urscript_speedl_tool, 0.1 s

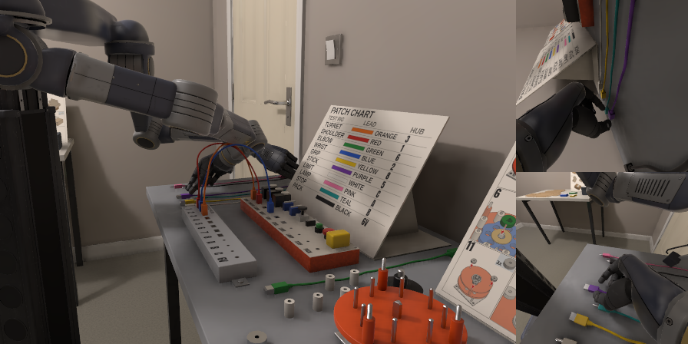R -188 289 1064, -58 78 -22, -35 1 94, 9, tips 15 30 124, 15 64 126, 7 44 74, -10 40 66, -21 39 59. L 114 289 1179, 76 58 28, -34 0 94, 11, tips 15 -29 125, 15 -65 125, 6 -43 74, -10 -40 66, -21 -39 59. Base. Camera 316, 0 22 98, 100 0 0

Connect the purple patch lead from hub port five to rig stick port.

speedl(in_tool([-0.009, 0.001, 0.036, 0.00, 0.04, -0.02]), a=5) # right
rq_move(250) # right
set_thumb([0.000, 0.000, 0.000]) # right
set_index([0.001, -0.011, -0.004]) # right
set_middle([0.000, 0.000, 0.000]) # right
set_ring([0.000, 0.000, 0.000]) # right
set_little([0.000, 0.000, 0.000]) # right
speedl(in_tool([0.026, -0.004, 0.023, 0.02, -0.02, 0.04]), a=5) # left
rq_move(247) # left
set_thumb([0.000, 0.000, 0.000]) # left
set_index([0.000, 0.000, 0.000]) # left
set_middle([0.000, 0.000, 0.000]) # left
set_ring([0.000, 0.000, 0.000]) # left
set_little([0.000, 0.000, 0.000]) # left
set_base([0.000, 0.000, 0.00])
